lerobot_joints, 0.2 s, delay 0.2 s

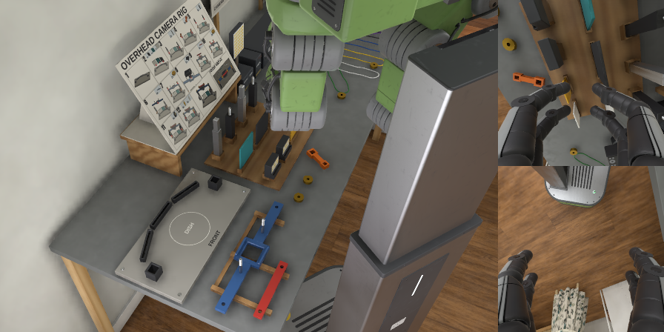R joints 89 -54 42 115 133 129 35, 84 -367 192, 0 0 -100, 98 17 0, 126, tips 18 -74 147, 18 74 147, -18 74 147, -18 -74 147. L joints -30 10 23 65 139 120 6, 478 -27 145, 0 0 -100, 95 31 0, 29, tips 18 22 147, 18 -23 147, -18 -22 147, -18 22 147. Torso joints 842. Base. Camera -492 628 1133, 59 -33 -73, -49 -87 0
{"right_j1.pos": 88.6, "right_j2.pos": -54.1, "right_j3.pos": 42.5, "right_j4.pos": 114.6, "right_j5.pos": 133.3, "right_j6.pos": 129.2, "right_j7.pos": 34.8, "right_grip.pos": 100, "right_thumb_x.pos": 18.4, "right_thumb_y.pos": -73.9, "right_thumb_z.pos": 146.7, "right_index_x.pos": 18.4, "right_index_y.pos": 73.7, "right_index_z.pos": 146.7, "right_middle_x.pos": -18.4, "right_middle_y.pos": 73.7, "right_middle_z.pos": 146.7, "right_ring_x.pos": -18.4, "right_ring_y.pos": -73.7, "right_ring_z.pos": 146.7, "left_j1.pos": -29.8, "left_j2.pos": 9.8, "left_j3.pos": 22.8, "left_j4.pos": 65.0, "left_j5.pos": 138.6, "left_j6.pos": 120.5, "left_j7.pos": 6.4, "left_grip.pos": 23, "left_thumb_x.pos": 18.3, "left_thumb_y.pos": 22.1, "left_thumb_z.pos": 147.1, "left_index_x.pos": 18.4, "left_index_y.pos": -22.6, "left_index_z.pos": 146.6, "left_middle_x.pos": -18.4, "left_middle_y.pos": -22.1, "left_middle_z.pos": 146.6, "left_ring_x.pos": -18.4, "left_ring_y.pos": 21.8, "left_ring_z.pos": 146.7, "t1.pos": 842.0, "forward.pos": 0.0, "left.pos": 0.0, "turn_left.pos": 0.0}

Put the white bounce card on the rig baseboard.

{"right_j1.pos": 88.4, "right_j2.pos": -53.6, "right_j3.pos": 42.6, "right_j4.pos": 114.0, "right_j5.pos": 133.1, "right_j6.pos": 129.5, "right_j7.pos": 34.8, "right_grip.pos": 100, "right_thumb_x.pos": 18.4, "right_thumb_y.pos": -73.8, "right_thumb_z.pos": 146.7, "right_index_x.pos": 18.4, "right_index_y.pos": 73.6, "right_index_z.pos": 146.7, "right_middle_x.pos": -18.4, "right_middle_y.pos": 73.6, "right_middle_z.pos": 146.7, "right_ring_x.pos": -18.4, "right_ring_y.pos": -73.6, "right_ring_z.pos": 146.7, "left_j1.pos": -30.0, "left_j2.pos": 10.2, "left_j3.pos": 22.6, "left_j4.pos": 64.6, "left_j5.pos": 138.6, "left_j6.pos": 120.3, "left_j7.pos": 6.7, "left_grip.pos": 23, "left_thumb_x.pos": 18.3, "left_thumb_y.pos": 22.1, "left_thumb_z.pos": 147.2, "left_index_x.pos": 18.4, "left_index_y.pos": -22.5, "left_index_z.pos": 146.7, "left_middle_x.pos": -18.4, "left_middle_y.pos": -22.4, "left_middle_z.pos": 147.0, "left_ring_x.pos": -18.4, "left_ring_y.pos": 22.3, "left_ring_z.pos": 147.1, "t1.pos": 842.0, "forward.pos": 12.2, "left.pos": -62.6, "turn_left.pos": 5.9}
